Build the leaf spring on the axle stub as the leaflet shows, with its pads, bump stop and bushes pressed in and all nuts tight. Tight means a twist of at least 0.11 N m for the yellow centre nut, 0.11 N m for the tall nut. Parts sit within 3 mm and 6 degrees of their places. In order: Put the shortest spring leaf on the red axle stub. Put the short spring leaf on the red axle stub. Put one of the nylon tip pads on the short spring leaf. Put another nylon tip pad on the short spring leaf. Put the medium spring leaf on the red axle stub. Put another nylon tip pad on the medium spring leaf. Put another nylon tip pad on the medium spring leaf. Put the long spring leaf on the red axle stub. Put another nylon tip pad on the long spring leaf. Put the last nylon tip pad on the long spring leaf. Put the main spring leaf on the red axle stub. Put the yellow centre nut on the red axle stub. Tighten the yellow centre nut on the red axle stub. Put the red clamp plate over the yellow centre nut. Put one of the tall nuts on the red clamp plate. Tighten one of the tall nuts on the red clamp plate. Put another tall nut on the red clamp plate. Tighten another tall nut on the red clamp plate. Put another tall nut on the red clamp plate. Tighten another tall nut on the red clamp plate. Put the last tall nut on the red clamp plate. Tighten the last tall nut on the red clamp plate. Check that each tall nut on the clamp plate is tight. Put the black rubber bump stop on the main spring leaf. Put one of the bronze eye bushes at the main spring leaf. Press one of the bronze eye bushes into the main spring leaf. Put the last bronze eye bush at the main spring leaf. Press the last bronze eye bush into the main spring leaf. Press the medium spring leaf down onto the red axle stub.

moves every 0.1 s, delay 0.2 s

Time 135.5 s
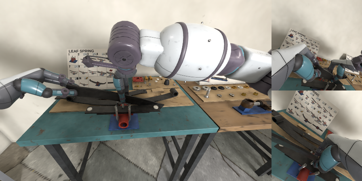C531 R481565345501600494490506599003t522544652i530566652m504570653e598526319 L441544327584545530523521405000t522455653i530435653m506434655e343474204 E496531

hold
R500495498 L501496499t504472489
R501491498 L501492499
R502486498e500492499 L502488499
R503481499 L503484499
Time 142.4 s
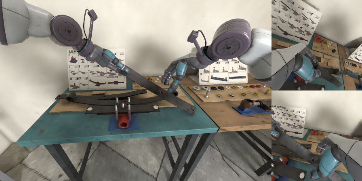C531 R533555357456590497500504600075t521510653i530606655m506606654e651538274 L484541365585552492522450416000t521455653i530434654m508436654e369469264 E496531

R503502500502499504500 L500500502488494502500e501508510
R503501501501500504500 L500500502488493501500e501509510
L499502502488493501500e500510510
R500500500500500501500 L499502499489493501500t502472489m499514492e500510510
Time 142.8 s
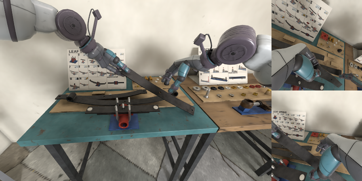C531 R534555357451587499499500600075t521510653i530606655m506606654e654540269 L484542366585553491531437429000t521455653i530434654m508436654e369471268 E496531

L498501498489493501500e499509508
R500500499 L498501495489492501500e499509507
L498501493488491501500m496515491e498508505
L498501491488491501500
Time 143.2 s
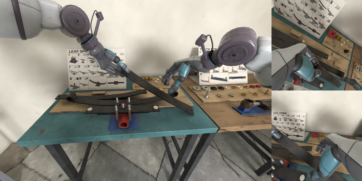C531 R534555357449586499500501600075t521510653i530606655m506606654e655540268 L483543365585552492540427444000t522455653i530434654m511437654e369475272 E496531

L498502489489491501500e499503502
L498501489489490501500m502509495e497507503
L497501490488490500500
L497501492488491500500
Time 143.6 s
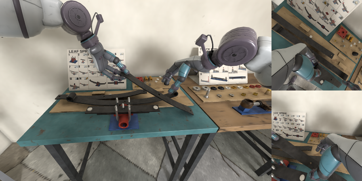C531 R534555357449586499500500600075t521510653i530606655m506606654e654540268 L482544362585553496548420464000t522455653i529433655m503439653e368477273 E496531

L497501493488492500500e500504504
L498501494488492500500e498511508
L498501496489493500500t501473489i500517492m502511494
L499501498493496500500
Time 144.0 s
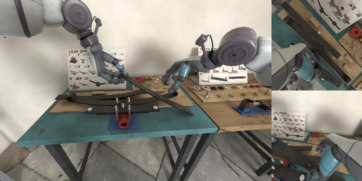C531 R534555357449586499500500600075t521510653i530606655m506606654e654540268 L481545359585552498551416485000t522454653i530433655m505436654e368478274 E496531

L500499499
Li498515494m502513493
hold
hold
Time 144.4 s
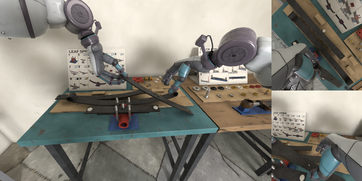C531 R534555357449586499500500600075t521510653i530606655m506606654e655540268 L481545358585552498552415495000t522455653i532434654m505435654e369480276 E496531

hold
L500499501
R500501500 L500499501
hold
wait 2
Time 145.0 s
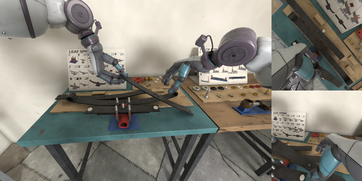C531 R534556358449586499500500600075t521510653i530606655m506606654e655540268 L481545358585552498552415495000t522455653i531434654m506435654e369480276 E496531

R498503499t500504500i500497500m500497500 L500499500
R496506499t500508500i500493500m500493500
R493511500t500511500i500490500m500490500
R491514501t500503500i500498500m500499500
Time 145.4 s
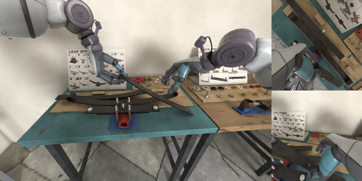C531 R533557357449586499499500600072t521511653i530604655m506605654e654540268 L481545358585552498552415494000t522455653i531434654m506435654e369480276 E496531

R490517501499500499500t501512499i500493500m500497500
R489518500t500499500i500498500m500498500
R489518501t500502500i500497500m500495500
R490517501500501500500t500508499i500493499m500496499
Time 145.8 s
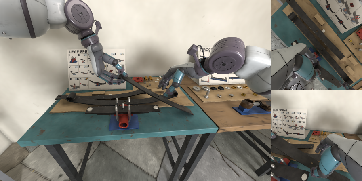C531 R529563358450586499499501600055t522522653i530596655m506599654e653542271 L481545358585552498552415495000t522455653i531434654m506435654e369480276 E496531

R492515500t500501500i500499500m500499500
R493512499
R495508499t500495500
R497505500t500497500
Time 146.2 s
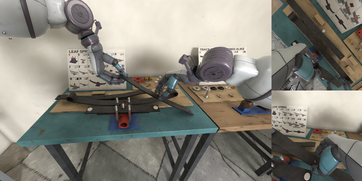C531 R526570358450587499500501600048t522525653i530592654m506595654e651545274 L481545358585552498552415495000t522455653i531434654m506435654e369480276 E496531

Ri500501500
hold
hold
hold
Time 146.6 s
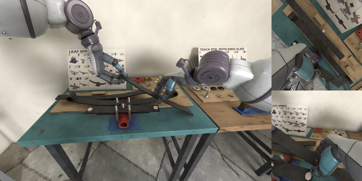C531 R524571358450587499500501600053t521521653i530595655m506595654e651546275 L481545358585552498552415494000t522455653i531434654m506435654e369480276 E496531

Rt500502500i500498500m500499500
Rt500505500i500495500m500495500
Ri500495500
Rt500504500i500495500m500495500
Rt500499500i500495500m500495500
Ri500495500m500495500
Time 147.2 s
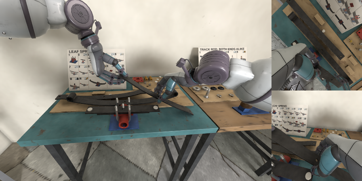C531 R524571358450587499500501600045t521524653i530590655m506591654e651546275 L481545358585552498552415494000t522455653i531434654m506435654e369480276 E496531

Ri500498500m500495500
Rt500505499i500496499m500499499
Rt501517497i500490497m500496498
Rt502528494i500483495m500493497
Rt503531492i500481494m500491497
Ri500480494m500490497 L500499500500499500500
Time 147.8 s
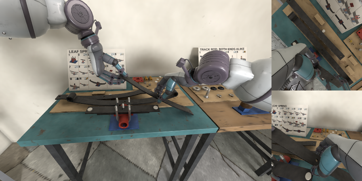C531 R524572358450587499500501600040t521525653i530585654m506586654e651546275 L481545358585552498552415495000t522455653i531434654m506435654e369480276 E496531

hold
hold
Lt500473489i498516493m501514493
hold
hold
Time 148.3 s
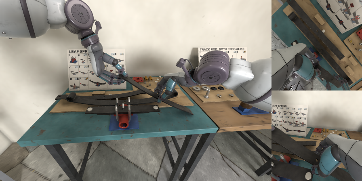C531 R524572358450587499500501600039t521526653i530585654m505586654e651546275 L481545358585552499552415495000t522455653i531434654m505435654e369480276 E496531

R500497500500500499500 L498499499500499499500
R499494500500500498500 L496498498500499498500
R496491500501500497500 L493497496500499496500
R495487498501500495500 L489497495500500495500
